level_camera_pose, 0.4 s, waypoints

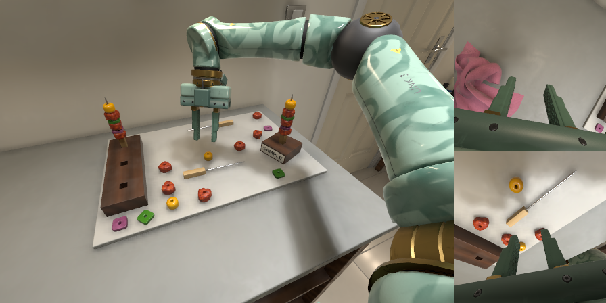R -54 274 406, -6 95 -32, 99 1 -16, 34. L -548 152 97, -28 90 33, 74 -1 67, 44. Base. Head -37 39. Camera 402, 0 62 78, 100 0 0
R486568352494595468599501484034 L363538274472590533574499567044 B500500500 E500500

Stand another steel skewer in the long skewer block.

R485574350474589463583501444034 L363538274472590532574499567044
